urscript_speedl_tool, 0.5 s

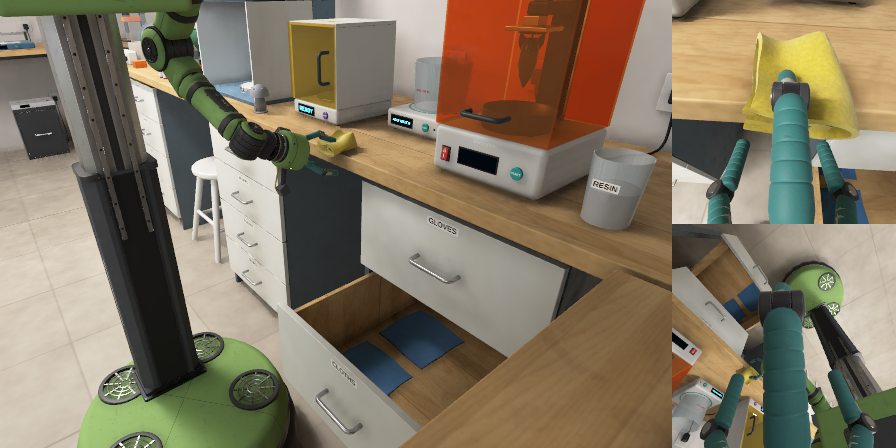R -125 -76 525, 0 100 0, -78 0 -62, 102. L -25 357 1016, 70 39 60, 71 -46 -53, 82. Camera 1196, -1 47 88, 100 1 0

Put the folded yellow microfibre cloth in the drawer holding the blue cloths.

speedl(in_tool([0.000, 0.000, 0.000, 0.00, 0.00, 0.00]), a=5) # right
rq_move(0) # right
speedl(in_tool([0.027, 0.017, -0.008, -0.05, 0.09, 0.00]), a=5) # left
rq_move(167) # left
